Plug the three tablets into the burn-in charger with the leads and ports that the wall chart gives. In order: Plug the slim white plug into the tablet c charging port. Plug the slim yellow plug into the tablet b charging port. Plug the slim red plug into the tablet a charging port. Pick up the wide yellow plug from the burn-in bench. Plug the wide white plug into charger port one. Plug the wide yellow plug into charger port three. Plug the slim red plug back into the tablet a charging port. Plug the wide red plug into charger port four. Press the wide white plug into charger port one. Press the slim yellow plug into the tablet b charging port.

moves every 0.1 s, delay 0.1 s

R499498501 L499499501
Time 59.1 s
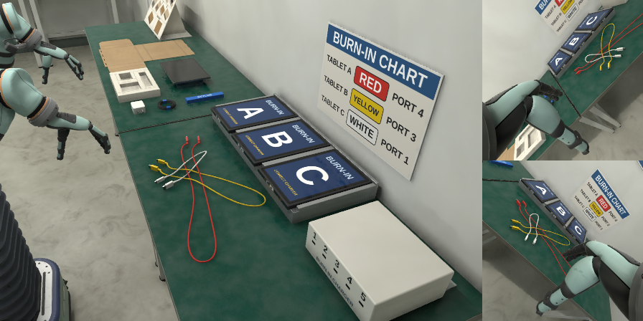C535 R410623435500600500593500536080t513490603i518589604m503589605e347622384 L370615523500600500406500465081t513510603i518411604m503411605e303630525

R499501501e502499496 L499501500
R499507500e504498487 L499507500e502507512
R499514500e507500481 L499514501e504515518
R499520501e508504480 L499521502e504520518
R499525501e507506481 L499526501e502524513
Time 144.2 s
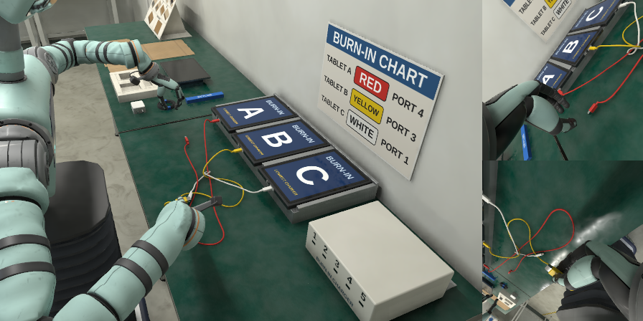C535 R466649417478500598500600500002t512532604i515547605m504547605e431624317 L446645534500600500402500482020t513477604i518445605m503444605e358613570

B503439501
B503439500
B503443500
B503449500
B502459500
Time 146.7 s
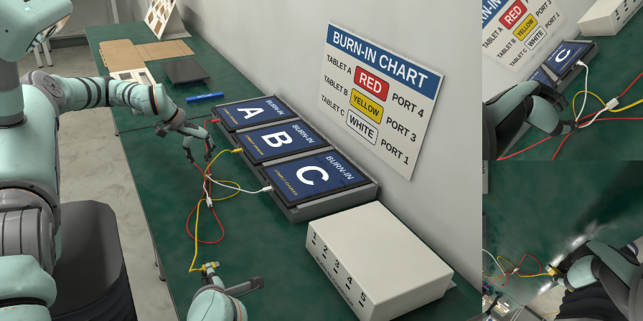C535 R482657378478500598500600500002t512532604i515547605m503547605e449629276 L473651469503600492404501473028t513481604i518441605m503440605e399626521

R497510501m500492496 L508508479497497499500
R496509501 L506508482496497499500
R497508501 L505507486497497498500
R498507501t503524489m501493497 L503506489497497498500
R498505501 L501505492
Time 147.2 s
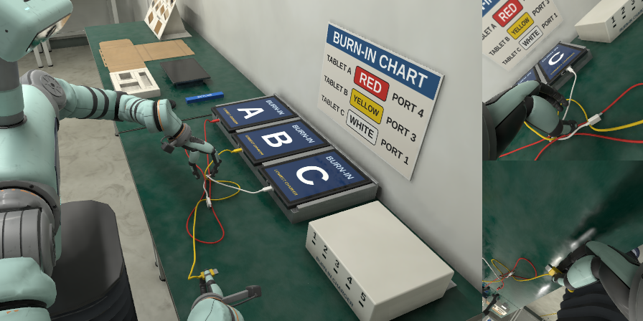C535 R481663379478500598501600500002t512532604i515547605m502547605e447632277 L477656458506599486406501467028t513481604i518441605m503440605e408634514

R498504500e498507503 L500505494498499500500
R499502500 L500503497499499500500
hold
hold
hold
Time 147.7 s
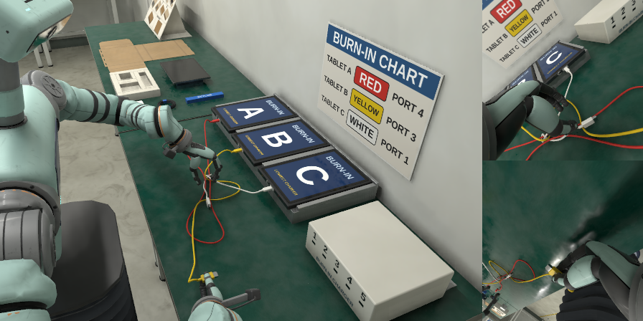C535 R481665379478500598501600500002t512532604i515547605m503547605e446635278 L478658456506599484406500465028t513481604i518441605m503440605e409637512

hold
hold
L499498501
Rt502523490
hold
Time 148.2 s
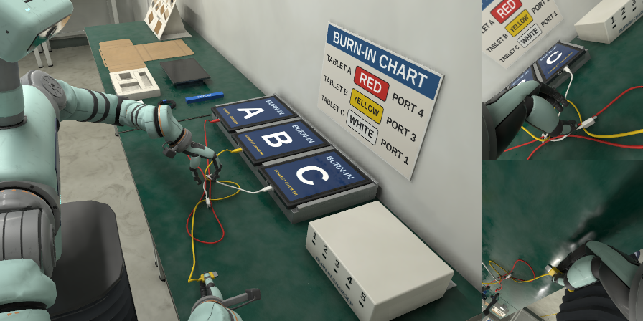C535 R481665379478500598501600500002t512532604i515547605m503547605e446634278 L478658457506599484406500465028t513481604i518441605m503440605e409637512

hold
L499510497501502500500t500499500
L500520494502504500500t500492499i499504500m500502500
L500521494502504500500t500497500i500501500
L499519495502504501500t500494499i500503500
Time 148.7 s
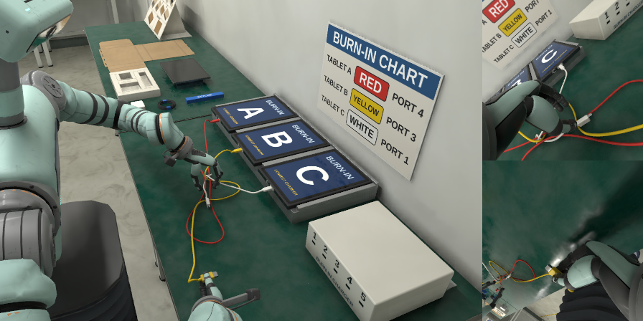C535 R481665379478500598501600500002t512532605i515547605m503547605e446634278 L478664455505599486405501469023t513477604i518443605m503441605e408640511

L499516496502504501500t501487497i500508498m501505499
L499513497502503500500t500499500i500501500m501500500
L499510499t500505501m500501500
L499507500i500496501m500499501
L499505500
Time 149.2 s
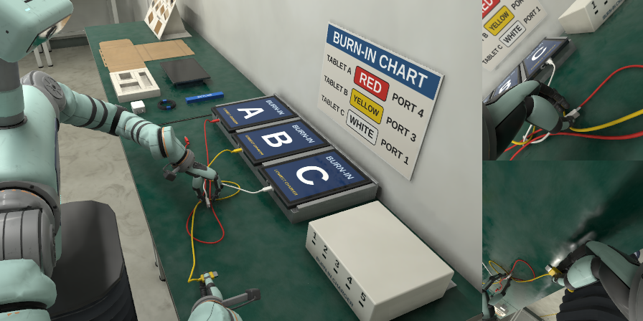C535 R481665379478500598501600500002t512532605i515547605m503547605e446634278 L478672453504599489404501474018t513475604i518445605m504443605e406643509

L499504500
hold
hold
hold
hold
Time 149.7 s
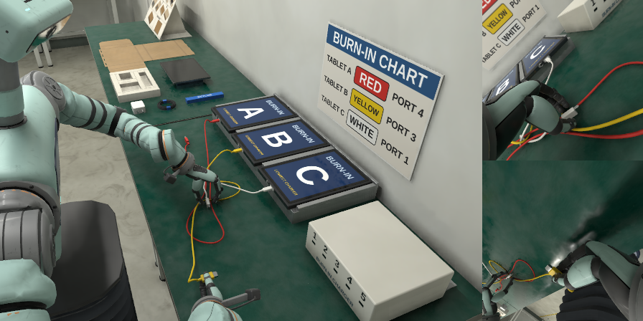C535 R481665379478500598501600500002t512532605i515547605m503547605e446634278 L478674453504599489404501474022t513478604i518444605m504443605e405644508

Lt500494500i500504500m500505500
Rt501524489
Li500504500m500505500
Lt500495500i500505500m500506499
L498499500t500496500m500507499
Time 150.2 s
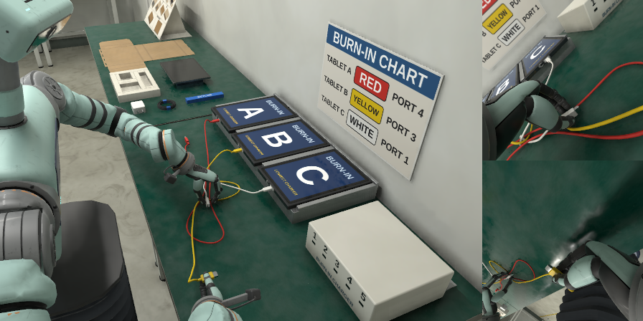C535 R481665379478500598500600500002t511532604i515547605m502547605e446634278 L479674453504599489404501474013t513472605i518448605m504446606e405644508

Lt500496500i500505500m500507499
Lt500495500i500505500m500506499
Lt499500500i500501500m500507499
Lm500507499
Lt500500499m500507499
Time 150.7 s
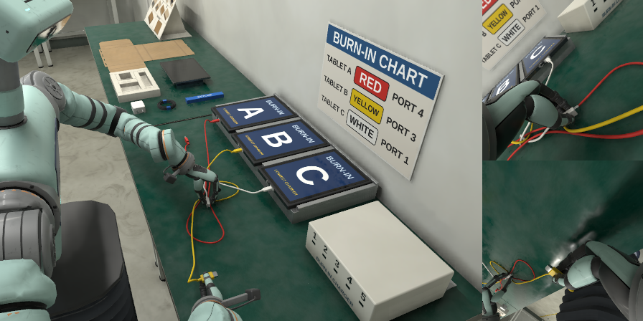C535 R481665379478500598501600500002t511532604i515547605m502547605e446634278 L478674453504599489404501474006t513470605i518452606m504451607e405644508

Lt501488496i499507497m500505497
Lt502476491i499516494m500508495
Lt504466482i498522489m501512492
Lt505466481i498523488
Lt505467481
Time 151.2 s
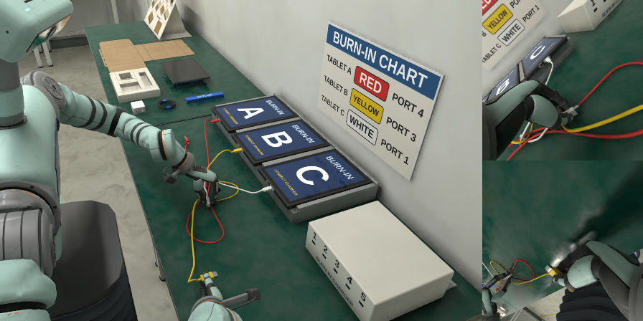C535 R481665379478500598501600500002t511532604i515547605m502547605e446634278 L478674453504599489404501474002t513468604i519454605m505452606e405644508

hold
hold
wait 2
L500495500
L500491499
L501488498
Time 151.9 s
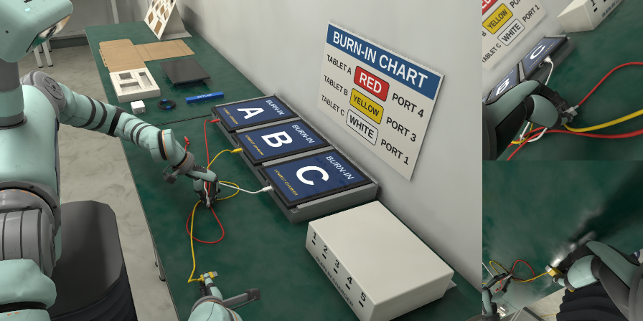C535 R481665379478500598501600500002t511532604i515547605m502547605e446634278 L478674453504599488404501474002t513467604i518454605m506452606e405644508

L502486497
L503485496
L504486494
L503489494
L502492495
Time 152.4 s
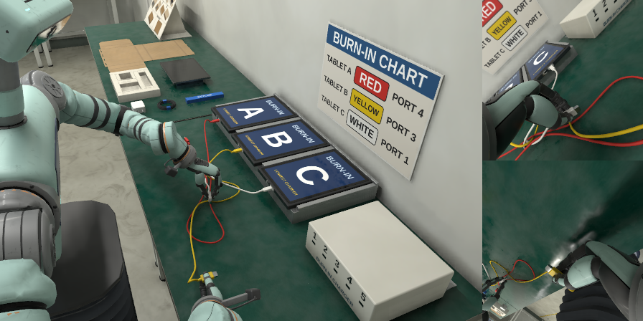C535 R481665379478500598501600500002t511532604i515547605m502547605e446634278 L480667451504599489404501473002t512467604i518454605m506452606e410643507

L501495497
hold
hold
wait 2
L500497498
L502496497499500500500
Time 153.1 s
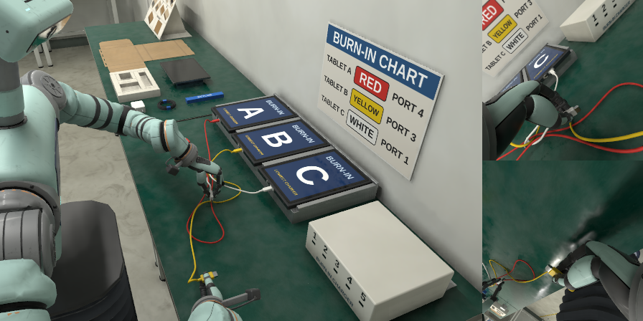C535 R481665379478500598501600500002t511532604i515547605m502547605e446634278 L481665450504599489404501474002t512467604i518454605m506452606e412642506

L503495496498498501500
L504495495496496502500
L506494494494494502500
L507494494493493502500
L507494493492492503500
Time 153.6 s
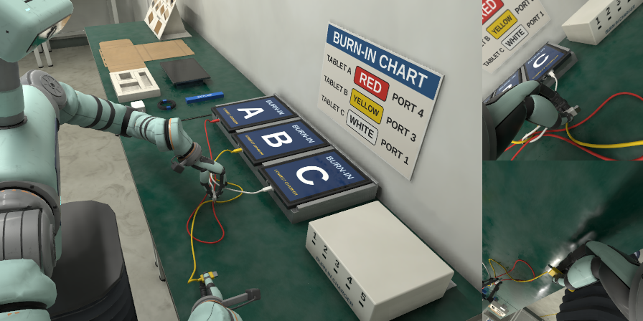C535 R481665379478500598501600500002t511532604i515547605m502547605e446634278 L484663447502598483405497468002t512467604i518454605m506452606e416642504

L507494493492492504500
L508494493492492504500
L508494492491491503500
L509495491490490503500
L510496491490490504500
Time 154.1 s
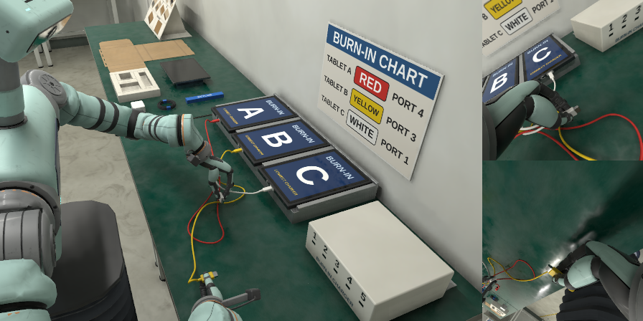C535 R481665379478500598501600500002t511532604i515547605m502547605e446634278 L489661442499594466413482454002t512467604i518454605m506452606e423642499

L511496490490490504500
L512496489490489504500
L512496489489489505500
L513496488489489505500t507468482m498514493
L513497487489488504500
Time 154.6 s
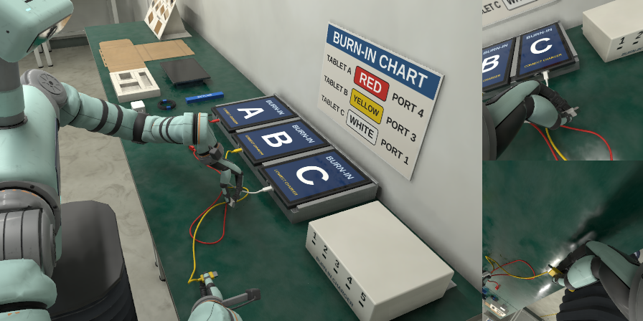C535 R481665379478500598501600500002t511532604i515547605m502547605e446634278 L495660437499586449425466443002t511467604i518454605m506451606e428642494

L513497487488488504500
L512498486488488505500
L512499486488488505500
L513499485488488504500
L514499485489488504500
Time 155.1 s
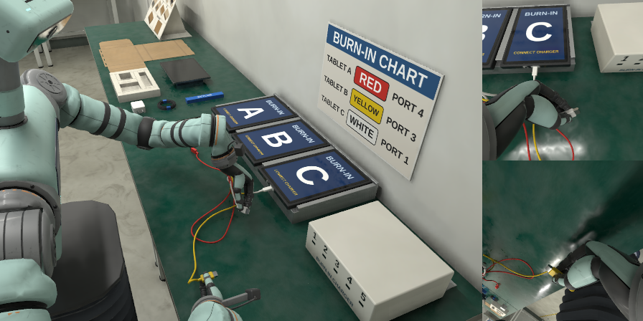C535 R481665379478500598501600500002t511532604i515547605m502547605e446634278 L503659428505571430445444438002t510467604i518454605m503451606e434643486

L514499485488488504500t510468482i498521489m501515492
L513500485488488504500
L512502486489488505500
L511503487489488505500
L511503488489489504500
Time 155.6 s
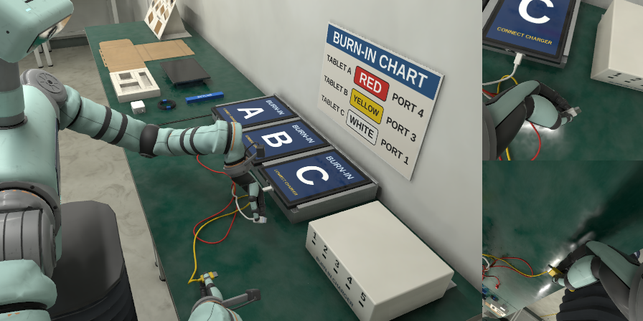C535 R481665379478500598500600500002t511532604i515547605m502547605e446634278 L511660420515557420463428441002t512467604i519454605m506451606e437644479

Rt503523490m501492496 L511503488489489504500
L510503488490489504500
L509503488490490504500
L508503489490490504500
L507503489491490503500
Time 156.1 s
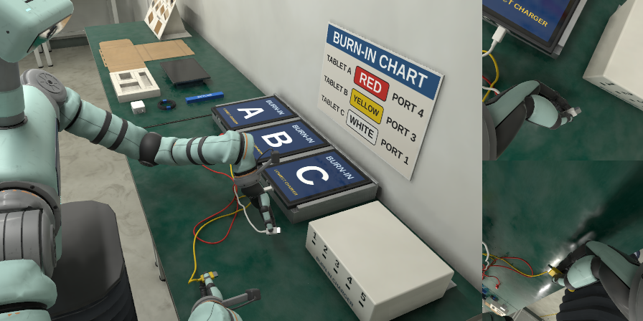C535 R481665379478500598501600500002t511532605i515547605m503547605e446634278 L517662413528542414482414452002t512467604i519454605m507451606e438646472

L507503490492491503500
L507503491492492503500
L506503492492492503500
L504503492493492503500
L503502492494493502500
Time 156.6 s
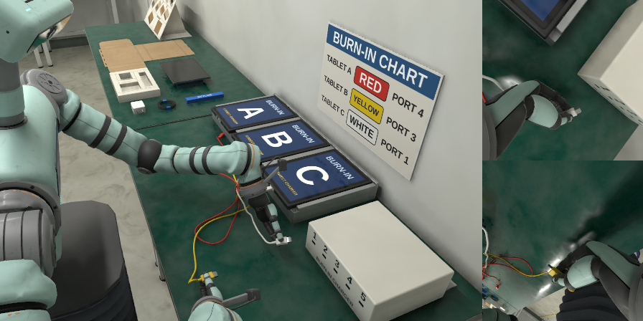C535 R481665379478500598501600500002t511532605i515547605m503547605e446634278 L522665407540531413495406465002t512467604i519454605m507452606e438648466

L503503493494494502500
L502502494494494502500
L501501495495495502500
L501500497
L500499499499499500500
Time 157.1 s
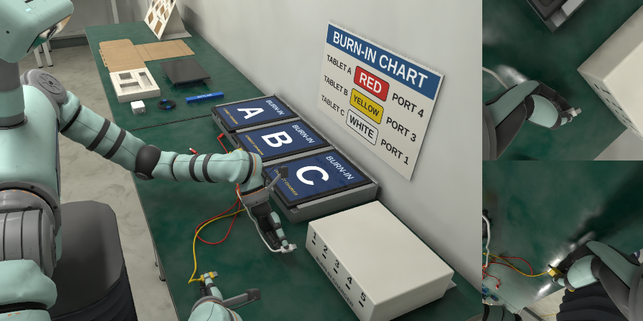C535 R481665379478500598501600500002t511532605i515547605m503547605e446634278 L524667403548523415503403475002t512467604i519454605m507452606e437649462

Lt509467481
hold
hold
hold
hold
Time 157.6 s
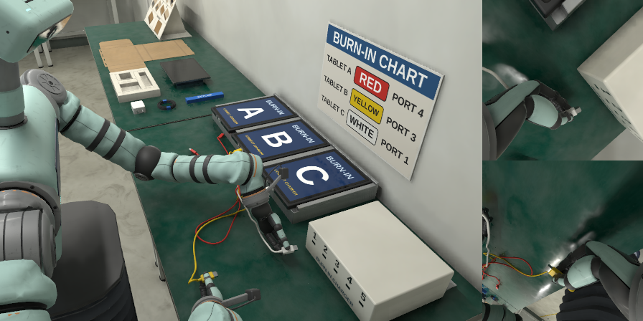C535 R481665379478500598501600500002t511532605i515547605m503547605e446634278 L524667403549523416504403476002t513467604i519454605m507452606e437649461

hold
Li497522488
hold
hold
hold
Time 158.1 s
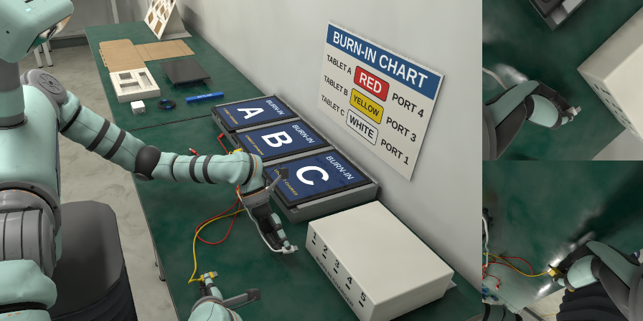C535 R481665379478500598501600500002t511532605i515547605m503547605e446634278 L524667403549523416504403476002t514468604i519454605m506453605e437649461

hold
hold
L500498501499498500500
L503499502498496499500
L504500502497495499500
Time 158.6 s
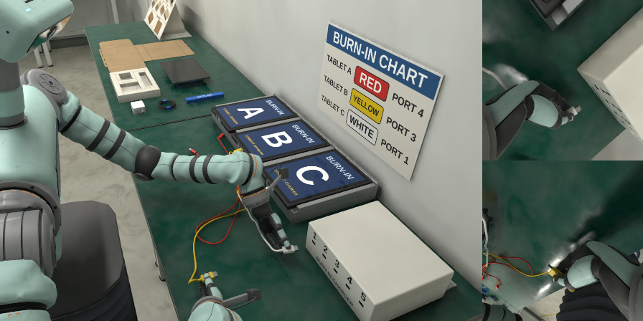C535 R481665379478500598500600500002t511532605i515547605m503547605e446634278 L525667403550522416504403477002t515468604i519454605m506453605e437650461

L505500502497494499500
L506500503496493498500
L506500503495492498500t505467481m498512494
L506500503495492498500
L507500504496492498500
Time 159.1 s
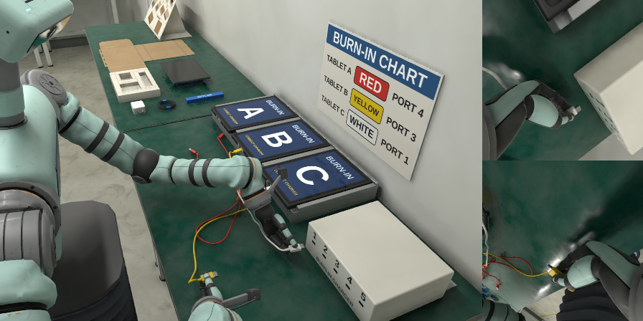C535 R481665379478500598500600500002t511532605i515547605m503547605e446634278 L528668404560515421504401484002t515468604i519454605m506453605e436651460

L506500503496493499500
L505500502497495499500
L505499502
L504499502
hold
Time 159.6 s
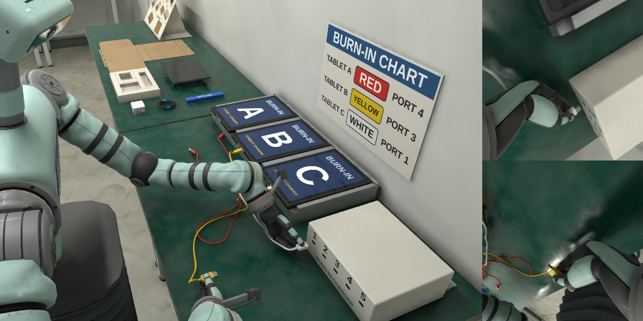C535 R481665379478500598501600500002t511532605i515547605m503547605e446634278 L533669406568509427503401490002t515468604i518454605m506453605e436652458

hold
L499498500500499500500
hold
Lt504467481m498511494
L499498501
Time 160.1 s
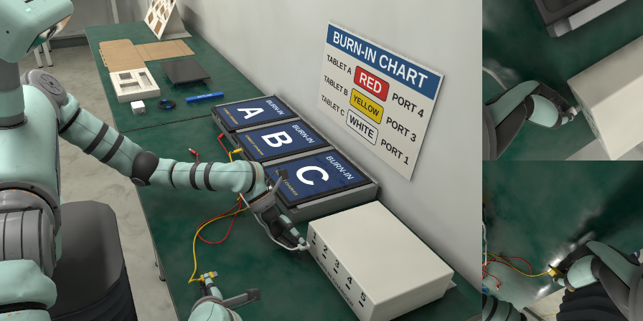C535 R481665379478500598501600500002t511532605i515547605m503547605e446634278 L533669406568510428504401490002t515468604i518454605m506453605e436652458

hold
L499497502
hold
L500498501
L501498501
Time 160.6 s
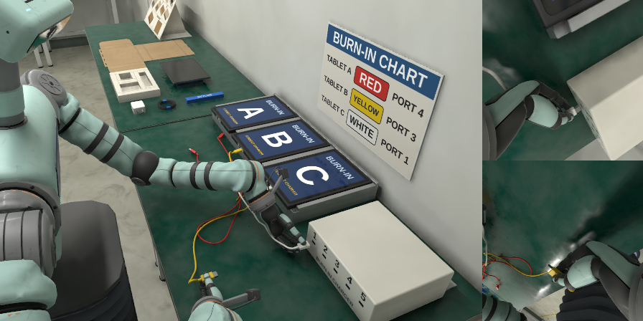C535 R481665379478500598501600500002t511532605i515547605m503547605e446634278 L533668406568510428504401490001t514468604i518453605m501455604e436651458

L502498502t504467481i498523487m503510495
L502498502
L502498502
L502498502
L502498502t503467481m500509495
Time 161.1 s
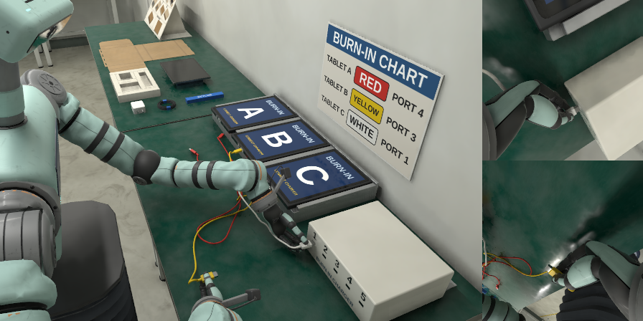C535 R481665379478500598501600500002t511532605i515547605m503547605e446634278 L535668407568510428504401490001t514467604i517453605m504455605e437650458

L502498502
L503498503
L503498502
L503498502
hold
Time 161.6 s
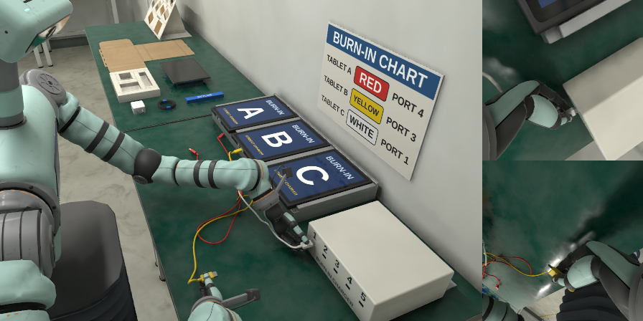C535 R481665379478500598501600500002t511532605i515547605m503547605e446634278 L536668407568510427504401490001t511467604i517453605m503454605e438650458

hold
L503497501
hold
L504498501
L505498501
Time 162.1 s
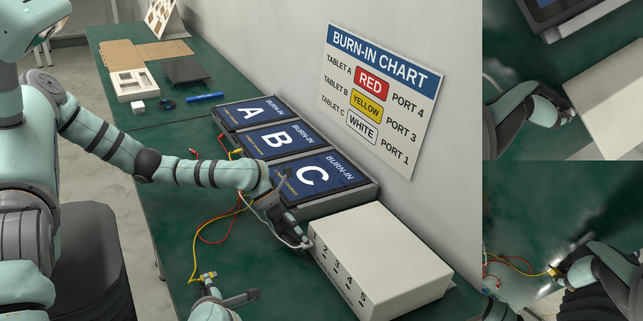C535 R481665379478500598501600500002t511532605i515547605m503547605e446635278 L536669408568510427504401490001t510467604i517453605m502453605e438649458

L505497501t506468482i499524487m502512494
L505497501
L506497501t508469482i499523488
L506497502
hold
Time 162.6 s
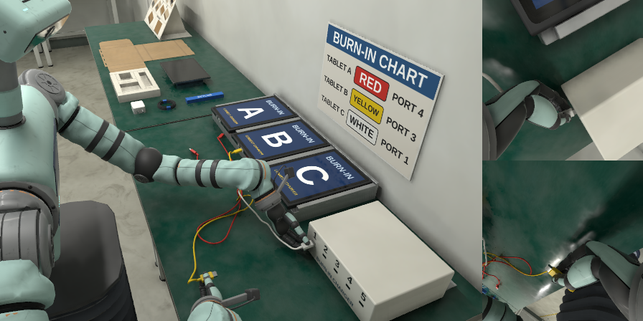C535 R481665379478500598501600500002t511532605i515547605m503547605e446635278 L537669408568510427504401490001t509466603i518453605m506452606e439649458

L506497502
hold
hold
L502497501t507476489i499518492m498511495
L500497500t502491497i500506498m499503499
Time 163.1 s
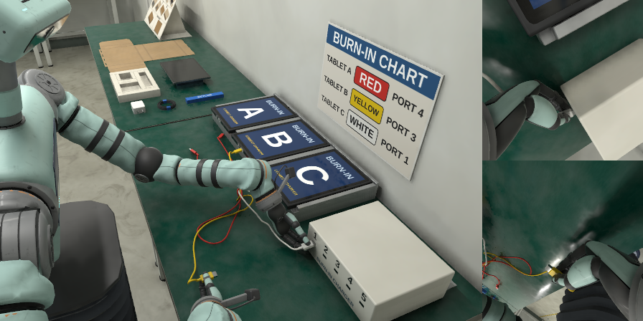C535 R481665379478500598501600500002t511532605i515547605m503547605e446635278 L537669408568510427504401491000t508465603i518453606m506452606e439648458

L500497500500500499500t500501500i501500500m501500500
L498497499t500501500i501499500m501499500
L497498498500502500500t501502500i500499500m501498500
L496498498499504501500t500502499i500499499m500498499
L496498499499505501500t500503499i500497499m501496499
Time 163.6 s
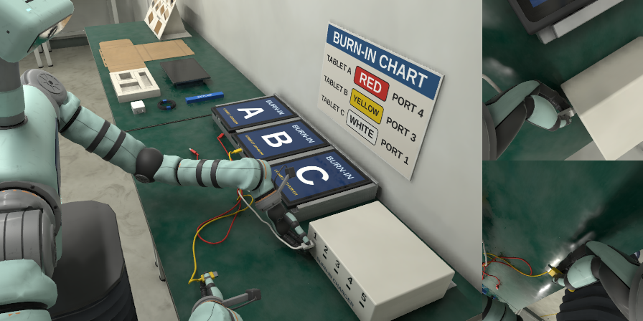C535 R481665379478500598500600500002t511532605i515547605m503547605e446634278 L537668407566510425504400491007t508469603i518450606m507449606e439648458

L495498499499506501500t500503499i500496499m501497499
L495498499499506502500t500503500i500497500m500499500
L496497499499506501500t502502501i500499500m498501500
Rt502524489i501483492 L497497500t503502501i500501500
L498498500500501500500t504501501
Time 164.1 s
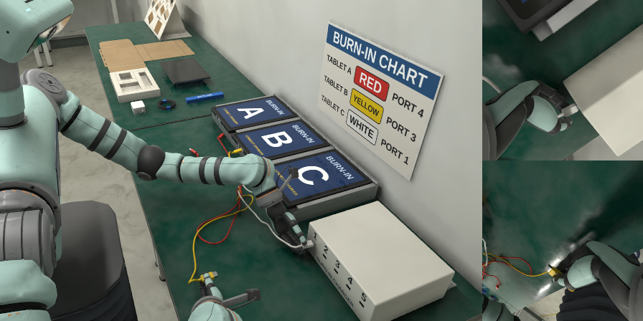C535 R481665379478500598500600500002t511532605i516547605m503547605e446634278 L535668406558510419505400492013t509472603i518447605m506447606e440647459

Lt503501501m498500500
Ri499487494
Ri498488495 Lm499500500
L498498501t501498500i500502500m499503499
L498498502t501495500i500504500m500505500
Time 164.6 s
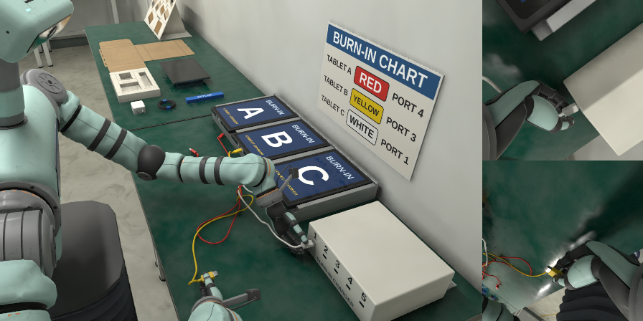C535 R481665379478500598500600500002t511532604i519546605m503548605e446634278 L535668406558510419506400492013t512473604i518448605m504448605e440647459

L497499502m500505500
Lt500496500i500505500m500505500
Lt500496500i500499500m500506500
Rt504523489i498487494 L499498501t500500499i500501500m500502500
Lt501488496i499508497m500504498
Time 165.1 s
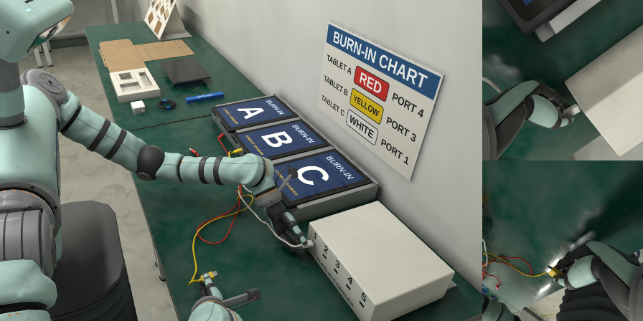C535 R481665379478500598501600500002t511532604i518546605m503548605e446634278 L534669407558510419506400492005t513469605i518451606m503454606e439648459

Lt503476489i499516493m501507495
Rt504523490i500485493 Lt503476489
Lt503477489i499515493m501508496
Lt503475487i498518492m500509496
Ri496489495m501490495 Lt504472485i499520491m500510495
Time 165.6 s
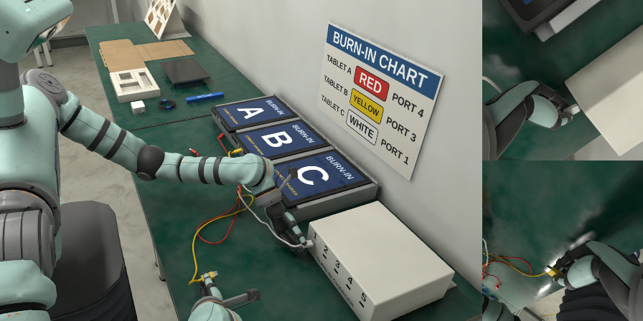C535 R481665379478500598501600500002t511532605i522545605m503548605e446634278 L534668407558510419506400492001t513467604i518452605m504454605e439648459

Rt504524489i495491497 Lt504470483i498522489m500511494
Lt504470483
Rt505524489i498487494
Rt505523490i498484493 Lm501511494
hold
